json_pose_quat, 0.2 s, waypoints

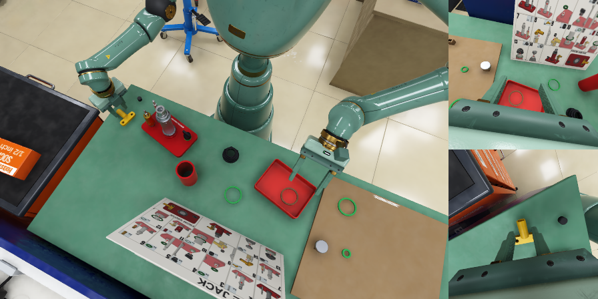R 494 -266 41, 1 0 -100, -100 5 -1, 34. L 391 406 179, 74 7 -67, 9 -100 0, 67. Base. Camera 660 321 853, -30 -21 -93, -58 81 1
{"right": {"position": [0.494, -0.266, 0.041], "rotation": [0.002, -0.689, 0.725, -0.002], "gripper": 0.034}, "left": {"position": [0.391, 0.406, 0.179], "rotation": [0.018, -0.913, -0.039, -0.405], "gripper": 0.067}, "base": [0.000, 0.000, 0.000]}

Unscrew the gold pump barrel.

{"right": {"position": [0.495, -0.267, 0.051], "rotation": [0.000, -0.689, 0.724, 0.001]}, "left": {"rotation": [0.020, -0.912, -0.039, -0.407]}}
